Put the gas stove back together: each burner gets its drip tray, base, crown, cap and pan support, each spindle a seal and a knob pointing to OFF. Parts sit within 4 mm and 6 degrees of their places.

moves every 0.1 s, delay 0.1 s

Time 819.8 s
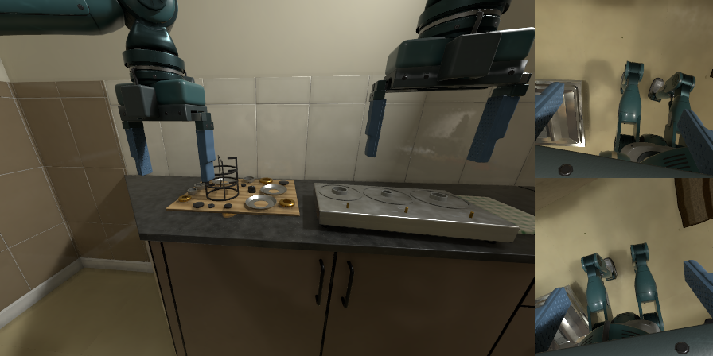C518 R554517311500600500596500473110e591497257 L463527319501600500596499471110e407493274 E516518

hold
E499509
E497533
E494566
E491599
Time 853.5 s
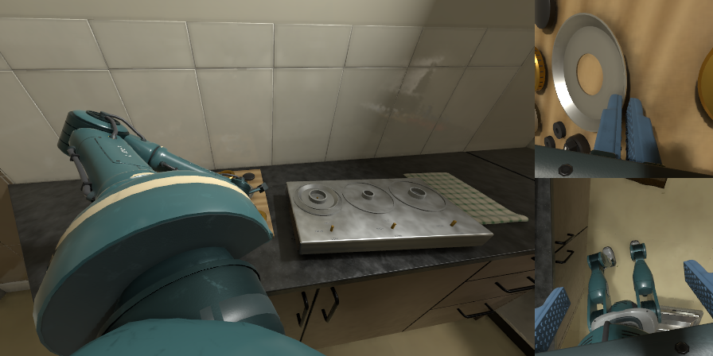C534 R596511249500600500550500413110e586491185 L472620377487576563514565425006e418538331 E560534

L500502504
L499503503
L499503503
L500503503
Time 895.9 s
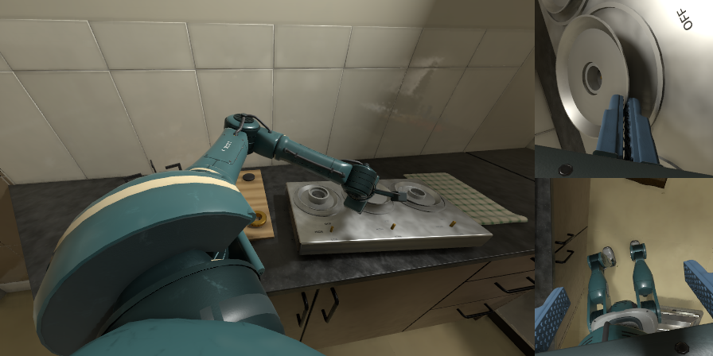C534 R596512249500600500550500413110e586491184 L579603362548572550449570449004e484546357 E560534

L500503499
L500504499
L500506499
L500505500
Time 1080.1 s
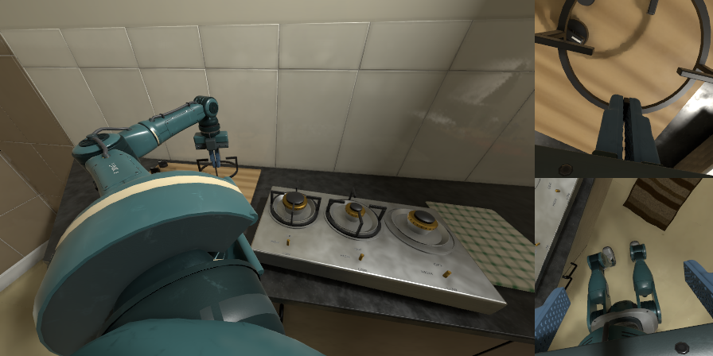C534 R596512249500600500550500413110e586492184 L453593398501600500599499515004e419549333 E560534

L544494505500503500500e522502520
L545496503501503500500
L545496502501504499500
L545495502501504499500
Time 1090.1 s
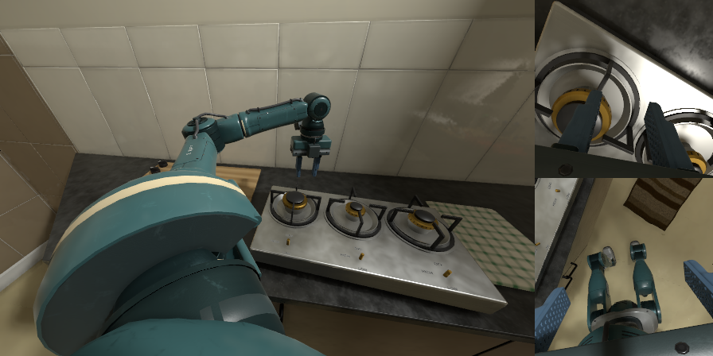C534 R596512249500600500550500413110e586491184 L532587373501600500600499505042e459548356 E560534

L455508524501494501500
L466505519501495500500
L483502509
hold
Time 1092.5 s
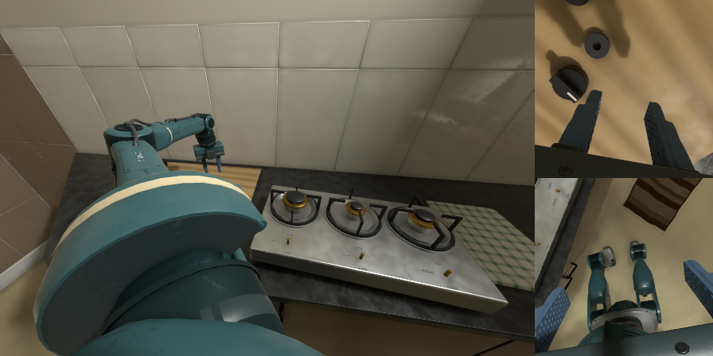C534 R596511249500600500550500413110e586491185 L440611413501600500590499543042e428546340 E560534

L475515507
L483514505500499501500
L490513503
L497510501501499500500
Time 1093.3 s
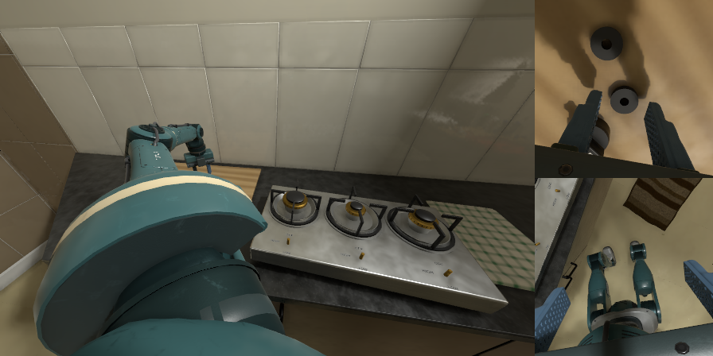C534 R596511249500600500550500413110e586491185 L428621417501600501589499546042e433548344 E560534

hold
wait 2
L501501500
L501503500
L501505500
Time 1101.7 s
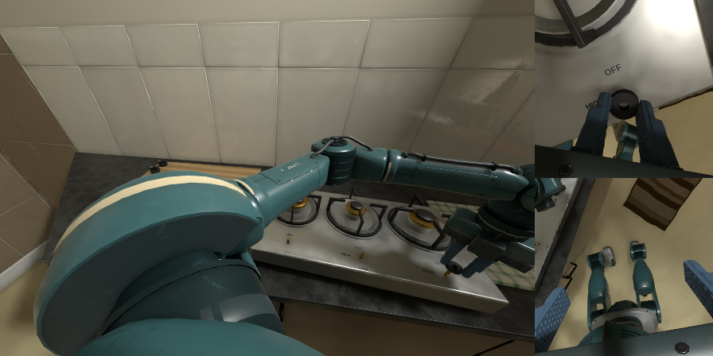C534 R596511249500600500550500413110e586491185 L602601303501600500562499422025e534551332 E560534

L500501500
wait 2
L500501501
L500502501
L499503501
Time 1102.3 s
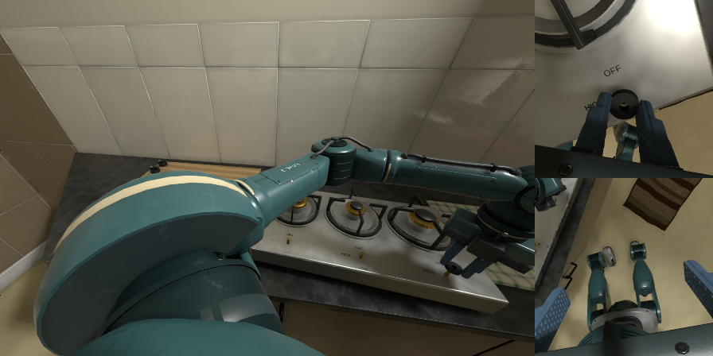C534 R596511249500600500550500413110e586491185 L602602303501600500562499422025e534551332 E560534

L499503501
L500503500
L500504500
L500505500
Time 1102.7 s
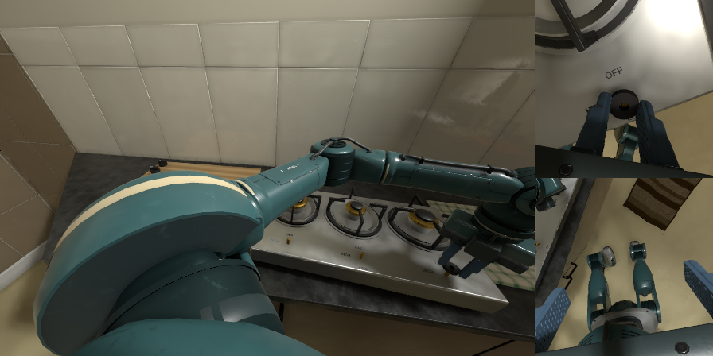C534 R596511249500600500550500413110e586491185 L602603303501600500562499422025e533552332 E560534

L500500500
hold
hold
hold
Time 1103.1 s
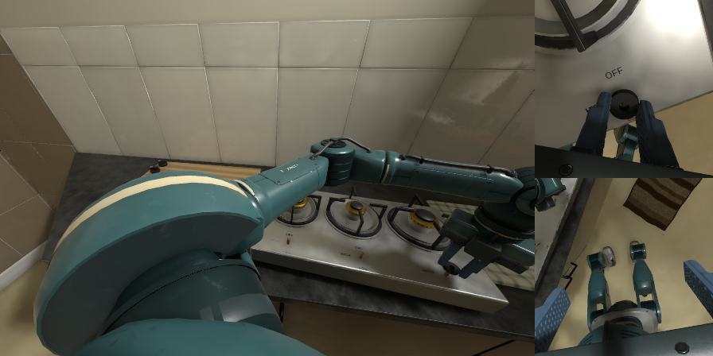C534 R596511249500600500550500413110e586491185 L602603303501600500562499422025e533552332 E560534

hold
hold
hold
L500501500
hold
L500502499
hold
hold
hold
L500503498
L500502498
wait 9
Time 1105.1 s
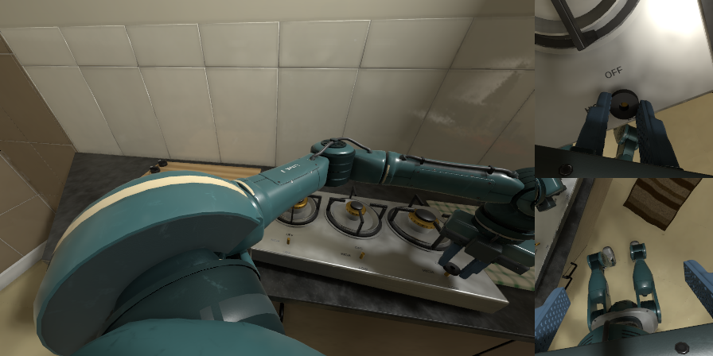C534 R596511249500600500550500413110e586491185 L602603303501600500562499422025e534552332 E560534

hold
hold
hold
hold
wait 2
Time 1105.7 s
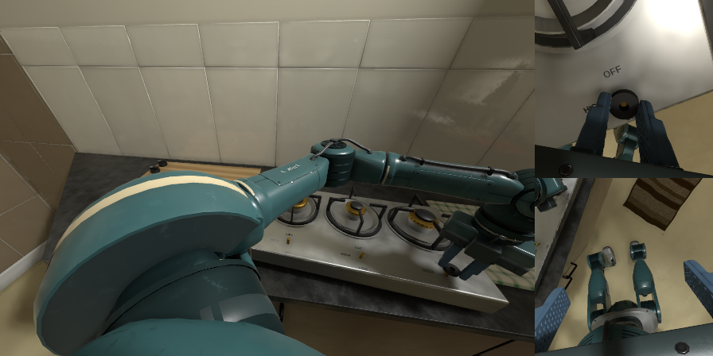C534 R596511249500600500550500413110e586491185 L602603303501600500562499422025e534552332 E560534

hold
L500501500
L500503500
L500504501
L500504501
L500504501
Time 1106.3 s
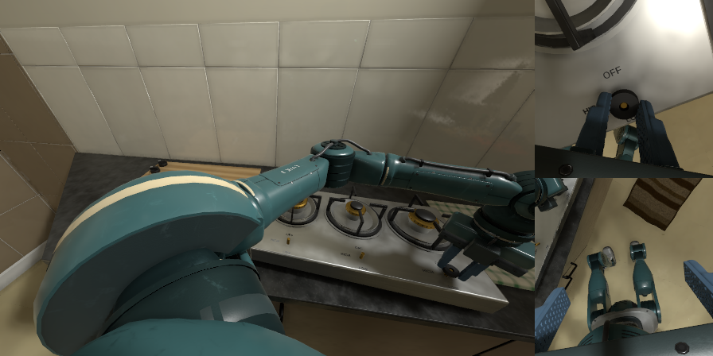C534 R596511249500600500550500413110e586491185 L602604303501600500562499422025e533553332 E560534

L500504501
L500504501
L501505501
L501505500
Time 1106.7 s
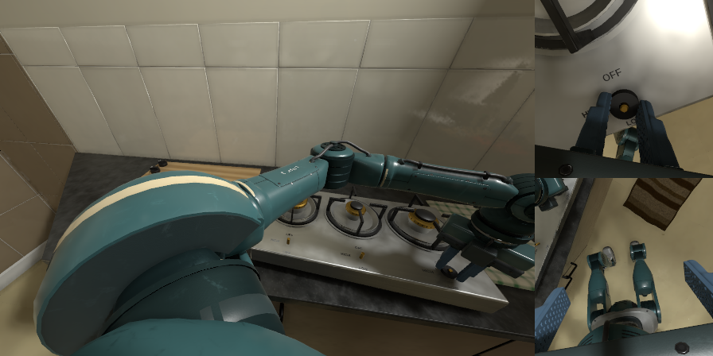C534 R596511249500600500550500413110e586491185 L602606303501600499562499422025e533554332 E560534

L500506500
L500506500
L500505500
hold
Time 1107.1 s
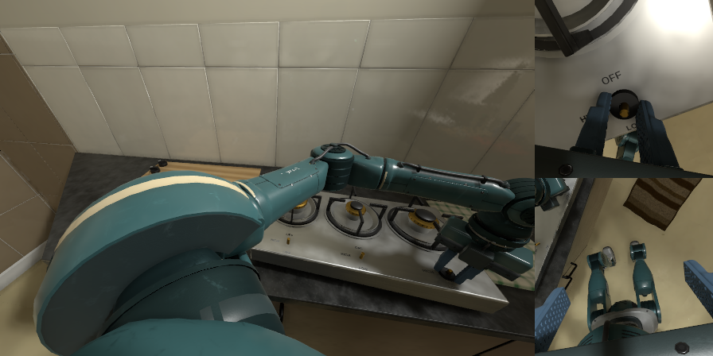C534 R596511249500600500550500413110e586491185 L602608303501600500562499422025e533555332 E560534

hold
L500503500500500500515
L500501500500500500511
L501497500
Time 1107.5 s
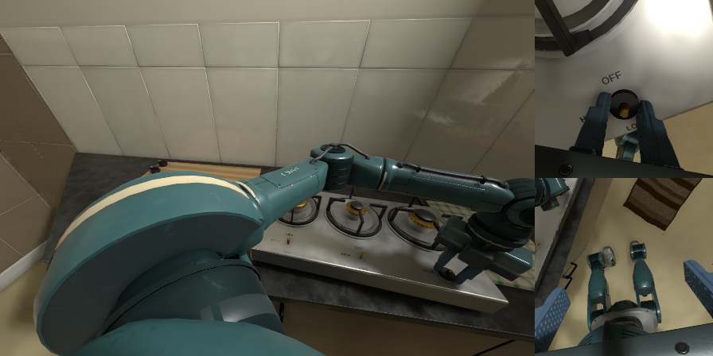C534 R596511249500600500550500413110e586491185 L602608303501600500562499422030e533555332 E560534

L501491499
L500483500
L498476502
L492475509500501500500
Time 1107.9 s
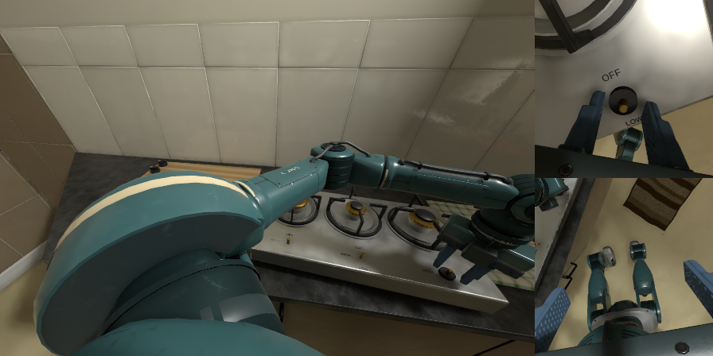C534 R596511249500600500550500413110e586491185 L602604303501600500562499422036e533553332 E560534

L485477516500502500500
L477478526500503500500
L471479532499504501500e471490525
L469483535499504501500e466490525
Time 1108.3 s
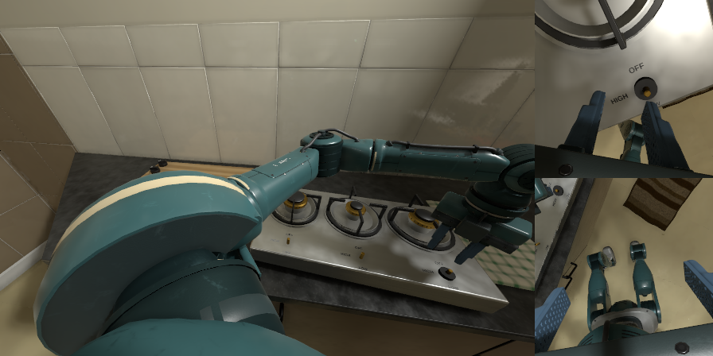C534 R596511249500600500550500413110e586491185 L597595308502600500560499420036e527549338 E560534

L467486537500504500500
L466491537500505500500
L464493536500505501500
L462496534500506501500
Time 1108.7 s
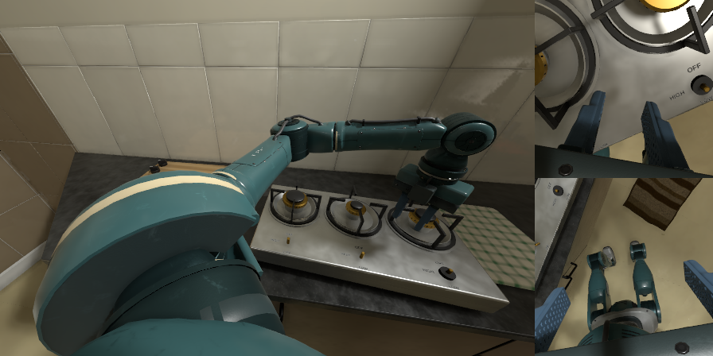C534 R596510249500600500550500413110e585491185 L581587326502600499554498416036e511546349 E560534

L462497533500506500500
L460499535500506501500
L460500536500506501500e456498509
L460500536500506501500
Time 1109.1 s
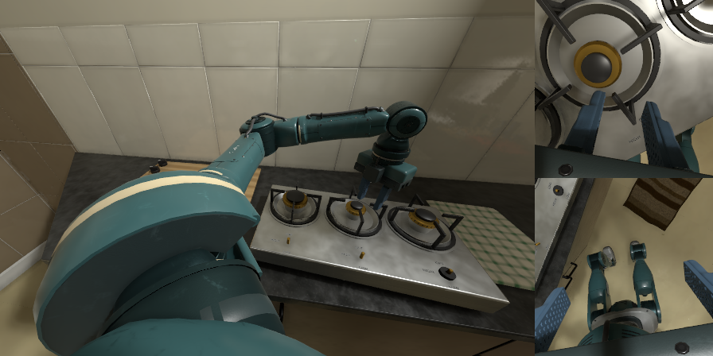C534 R596510249500600500550500413110e586491185 L564586341501600499547498411036e493547356 E560534

L461499534500506500500
L460499533500506500500
L460499532500506500500
L460499533500506501500
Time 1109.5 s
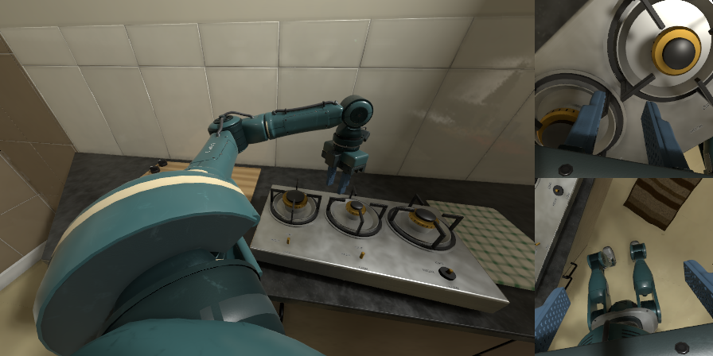C534 R596511249500600500550500413110e585491185 L547586356501600498538498408036e474547357 E560534

L460501533501506501500
L458504531501507500500
L459505527500507500500
L474504516
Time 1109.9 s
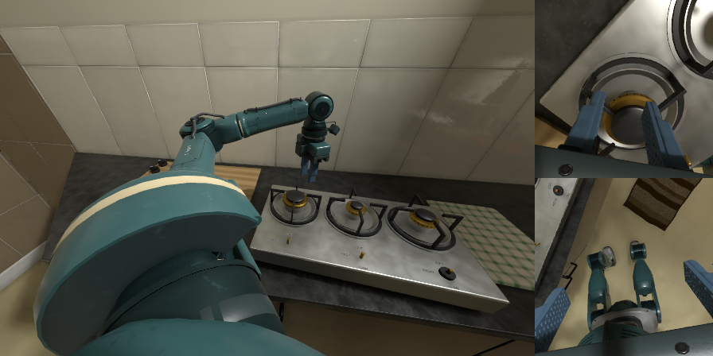C534 R596511249500600500550500413110e585491185 L531586369501600499530499405036e457547355 E560534

L492501505
L500500500
hold
L497501501
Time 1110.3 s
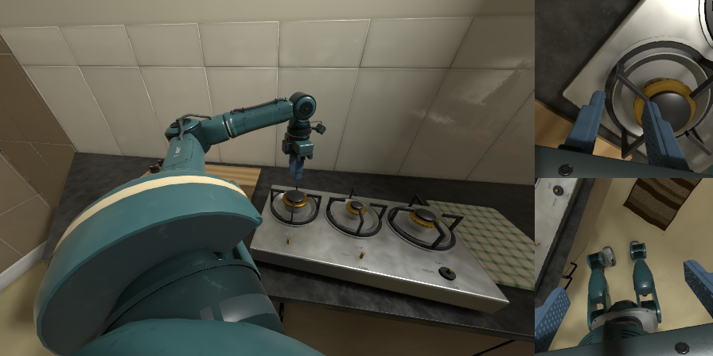C534 R596511249500600500550500413110e585491185 L522587374501600499525498403036e452547354 E560534

L480503509500503500500
L462505516500506500500
L453506519500508500500
L452507519500508500500
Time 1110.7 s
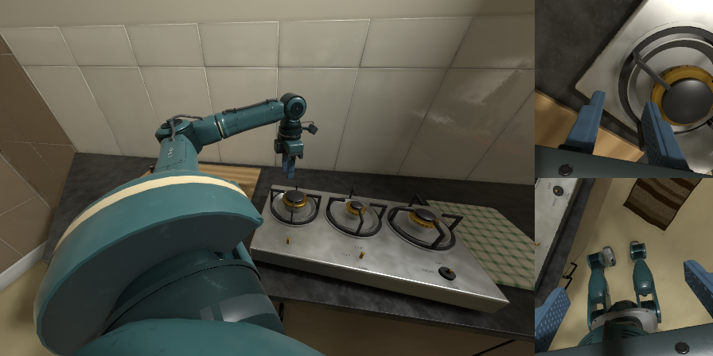C534 R596511249500600500550500413110e585491185 L514588378501600499521498402036e445547351 E560534

L453507519500507500500
L453508519500507500500
L453509519500508501500
L452509519500508501500e479500485
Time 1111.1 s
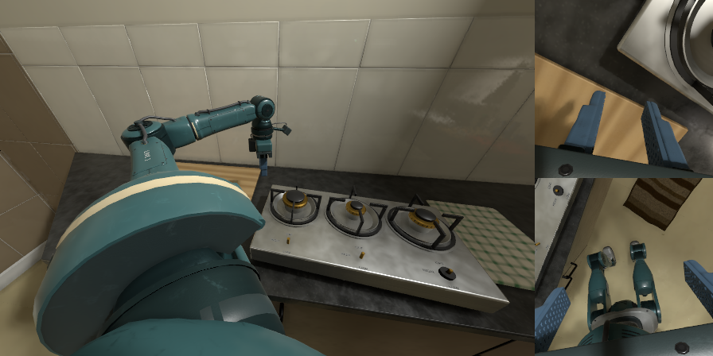C534 R596511249500600500550500413110e585491185 L493591387501600498510498400036e432546344 E560534

L452508519501507500500e481502485
L453508518501507500500
L455509515500507500500
L459510511500506500500
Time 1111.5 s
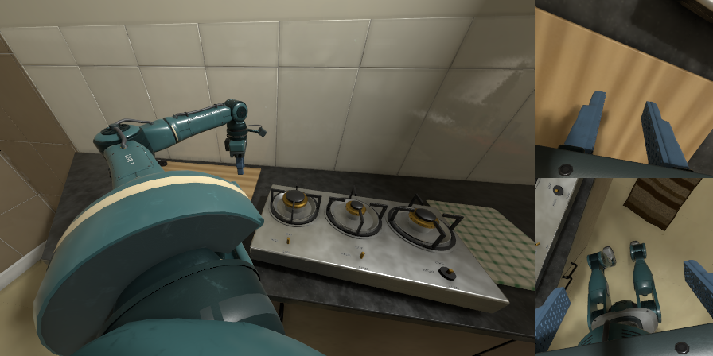C534 R596510249500600500550500413110e586491185 L473595395500600499498499400036e424546337 E560534

L463512509500505501500
L465513507500504501500
L466513506500504500500
L466512506501504500500
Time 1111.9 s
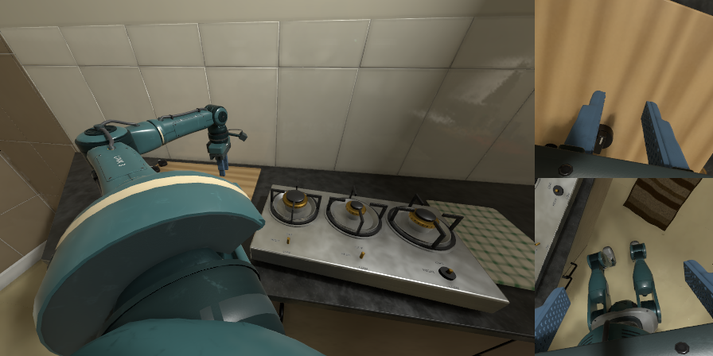C534 R596510249500600500550500413110e585491185 L456600399500600498490498401036e420545333 E560534

L465512506501503500500e493503493
L465512506500503500500e495504495
L467513506500503500500e497503497
L470513504500503501500
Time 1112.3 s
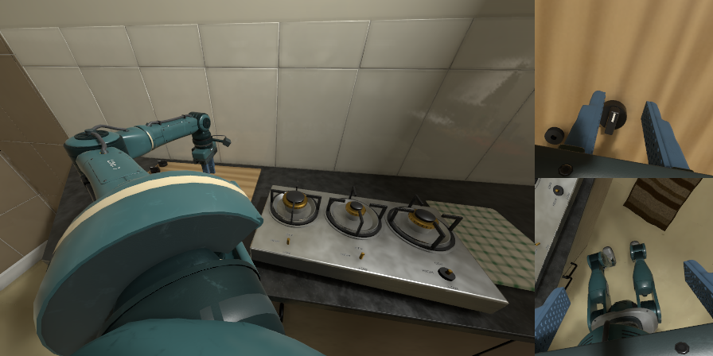C534 R596511250500600500550500413110e586491185 L440607402500600498485498401036e417547330 E560534

L476514503500503501500
L483514503
L490513502501501500500
L496510501
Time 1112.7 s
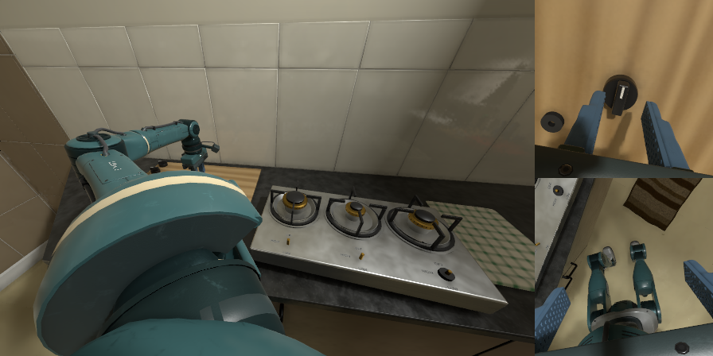C534 R596512249500600500550500413110e586491184 L430613403500600498481498402036e417548330 E560534

L499506501
L500503501
hold
hold
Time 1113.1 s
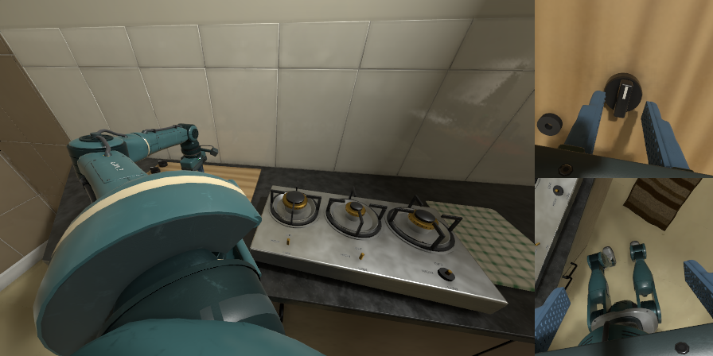C534 R596512249500600500550500413110e586491184 L428616404500600499480499402036e417548330 E560534

hold
L500500500
L499501500
L499503500
L500505501500499500500
L501506501
L501506500
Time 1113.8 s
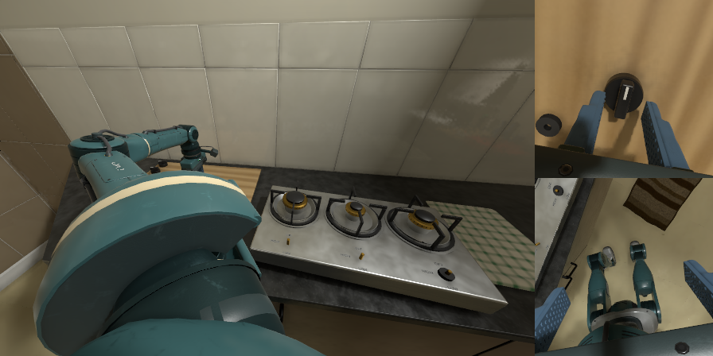C534 R596511249500600500550500413110e586491185 L428617404500600499481499402036e417548330 E560534

L500506500
L499505501500499500500
L499504501
L500503500
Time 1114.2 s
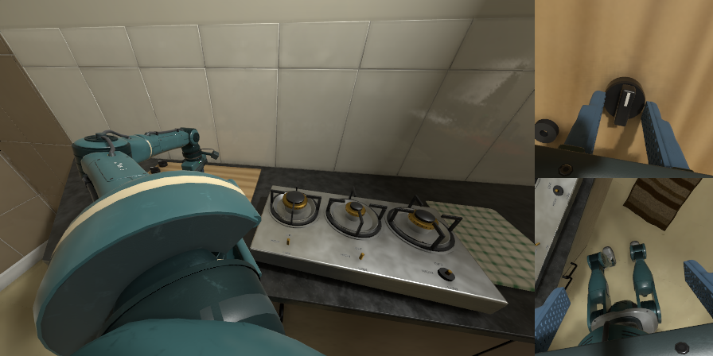C534 R596511249500600500550500413110e586491184 L428620404500600499482499402036e418549331 E560534

hold
hold
hold
L500500500500500500464
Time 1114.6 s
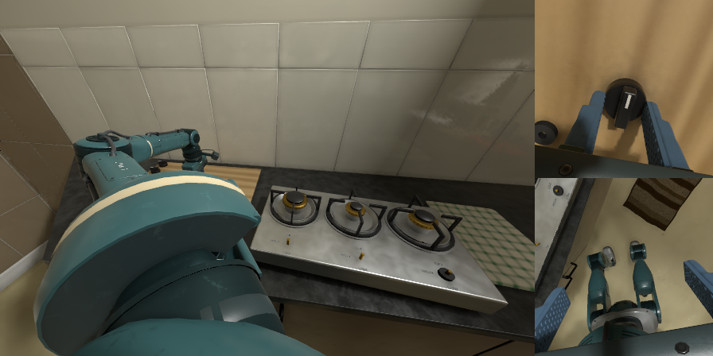C534 R596512249500600500550500413110e586491184 L428621404500600499482499402036e418549331 E560534

hold
hold
hold
hold
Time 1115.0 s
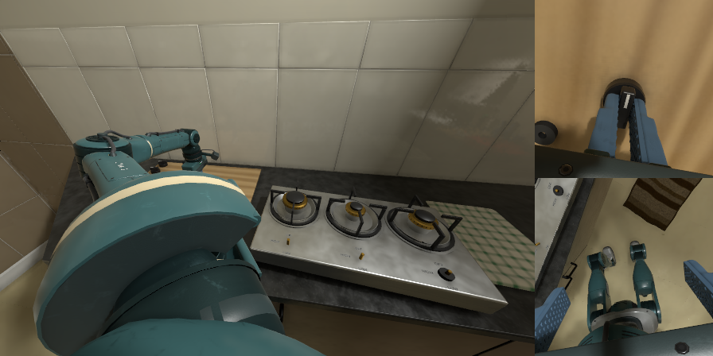C534 R596511249500600500550500413110e586491184 L428621404500600499482499402011e418549331 E560534

hold
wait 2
L499496500
L499491499
L502484499
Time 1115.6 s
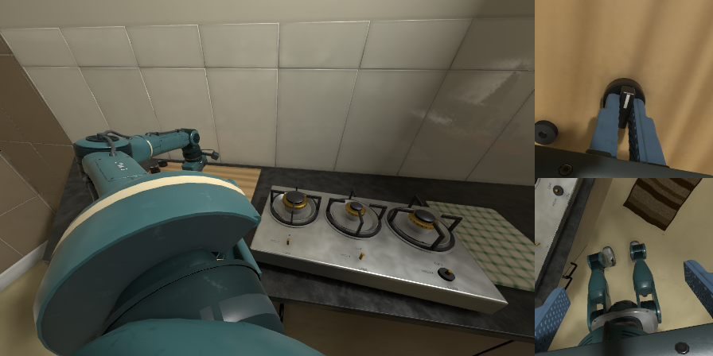C534 R596511249500600500550500413110e586491184 L428620404500600499482499402011e418549331 E560534

L506478500500499500500
L514477499499496500500
L523478496499494500500
L533478495500492500500
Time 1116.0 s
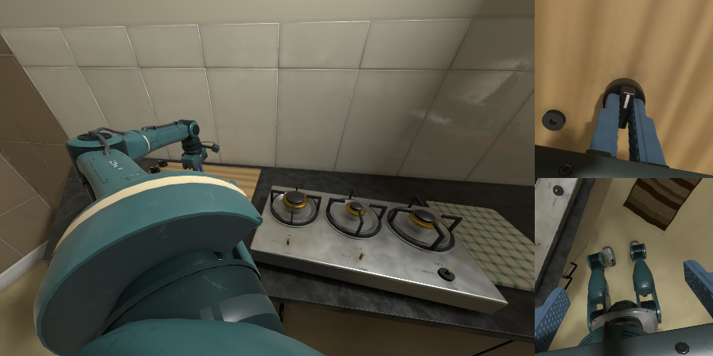C534 R596511249500600500550500413110e586491184 L431611404500600499485499401011e417547330 E560534

L539479494500490500500
L542481493500490500500
L542483492500491499500e506503507
L541483492500491499500
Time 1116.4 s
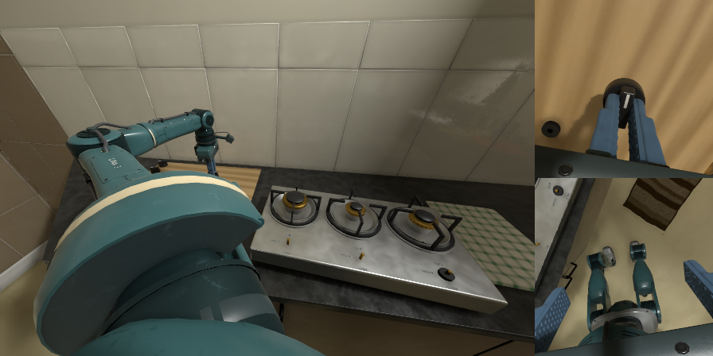C534 R596511249500600500550500413110e586491185 L445603402500600499497499400011e418545331 E560534

L541483493499491500500
L542484493499492500500
L543485492500492500500
L544484491500491500500
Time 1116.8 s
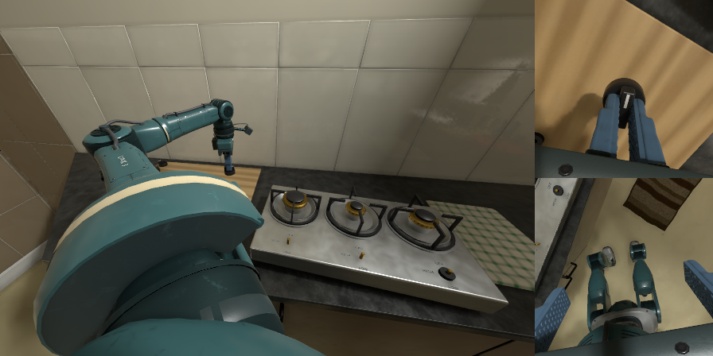C534 R596511249500600500550500413110e586491185 L465594398500600499512499401011e423546336 E560534

L545485490500491499500
L545489488500491499500
L544493487500491500500
L543494486500491500500
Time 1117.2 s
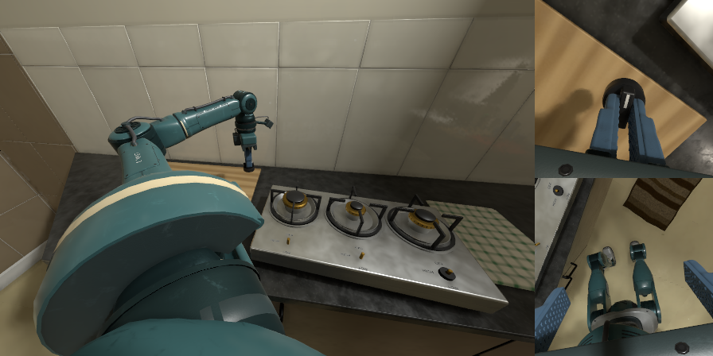C534 R596511249500600500550500413110e586491185 L482589394500600499523499403011e430546343 E560534

L542494484499491500500
L543494484499490499500
L544494484500490500500
L544495483500490500500
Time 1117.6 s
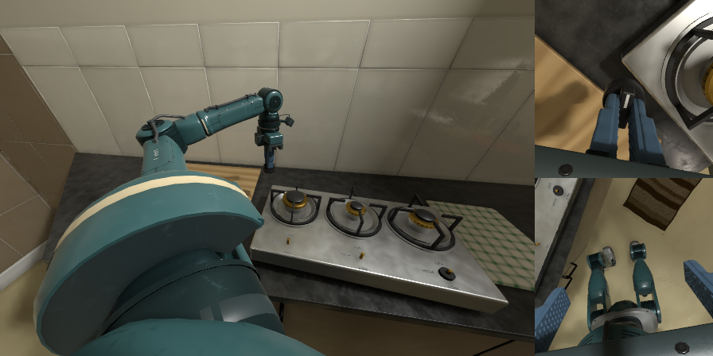C534 R596511249500600500550500413110e586491185 L503586386501600499539498408011e441547349 E560534

L543496482500491499500
L542496482500491499500
Re500500501 L541496481500490500500e531498509
L539497477500490500500
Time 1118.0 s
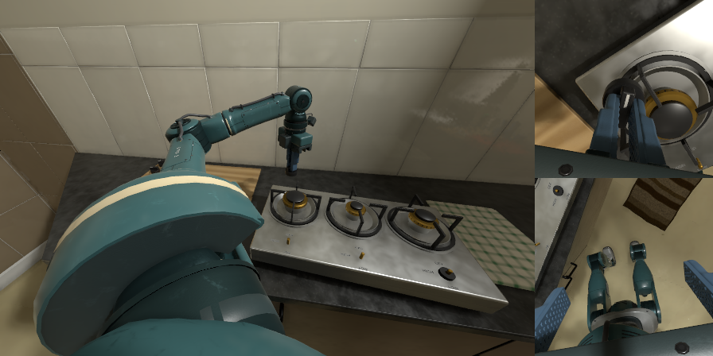C534 R596511249500600500550500413110e586491185 L522584378501600499551499414011e454548354 E560534

L535498475500491500500
L521500484500494499500
hold
L500500500
